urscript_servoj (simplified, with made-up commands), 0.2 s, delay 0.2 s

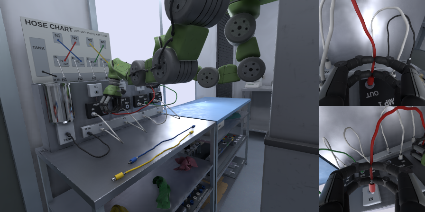R joints -12 -16 86 64 119 142 64, 548 -124 1105, 41 0 -91, 32 94 14, 1, tips 18 -10 131, 18 8 131, -18 9 130, -18 -10 130. L joints -16 31 43 32 37 -139 -23, 627 108 985, 2 26 -96, -5 96 26, 1, tips 19 13 131, 18 -4 132, -18 -9 132, -18 10 132. Torso joints 749. Base. Camera -105 571 1163, 63 -75 -18, -77 -64 -5
right: servoj([-0.2023, -0.2714, 1.4931, 1.1129, 2.0833, 2.4781, 1.1145])
right: rq_move(253)
right: set_thumb([0.018, -0.010, 0.131])
right: set_index([0.018, 0.008, 0.131])
right: set_middle([-0.018, 0.009, 0.130])
right: set_ring([-0.018, -0.010, 0.130])
left: servoj([-0.2800, 0.5451, 0.7481, 0.5543, 0.6483, -2.4178, -0.3968])
left: rq_move(254)
left: set_thumb([0.019, 0.013, 0.131])
left: set_index([0.018, -0.004, 0.132])
left: set_middle([-0.018, -0.009, 0.132])
left: set_ring([-0.018, 0.010, 0.132])
set_torso([0.749])
set_base([0.000, 0.000, 0.0000])

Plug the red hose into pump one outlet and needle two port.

right: servoj([-0.2011, -0.2636, 1.4880, 1.1076, 2.0861, 2.4757, 1.1158])
right: rq_move(255)
right: set_thumb([0.018, -0.004, 0.127])
right: set_index([0.018, -0.002, 0.126])
right: set_middle([-0.018, 0.001, 0.126])
right: set_ring([-0.018, -0.002, 0.126])
left: servoj([-0.2760, 0.6130, 0.6802, 0.5305, 0.6200, -2.3742, -0.4255])
left: rq_move(255)
left: set_thumb([0.019, 0.009, 0.129])
left: set_index([0.018, 0.003, 0.127])
left: set_middle([-0.018, -0.002, 0.128])
left: set_ring([-0.018, 0.002, 0.128])
set_base([0.000, 0.000, -0.0001])
